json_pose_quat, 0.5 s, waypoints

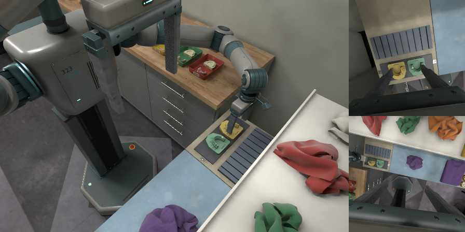R 521 -55 650, 0 0 -100, 0 -100 0, 128. L 593 368 165, 0 -1 -100, -13 -99 1, 98. Base. Camera 750 -243 914, -41 48 -77, 76 65 0
{"right": {"position": [0.521, -0.055, 0.650], "rotation": [0.001, 1.000, 0.000, -0.001], "gripper": 0.128}, "left": {"position": [0.593, 0.368, 0.165], "rotation": [0.004, 0.998, -0.066, -0.001], "gripper": 0.098}, "base": [0.000, 0.000, 0.000]}

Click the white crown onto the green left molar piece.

{"right": {"position": [0.520, -0.055, 0.650]}, "left": {"position": [0.594, 0.370, 0.167], "rotation": [0.000, 0.998, -0.065, 0.001], "gripper": 0.100}}
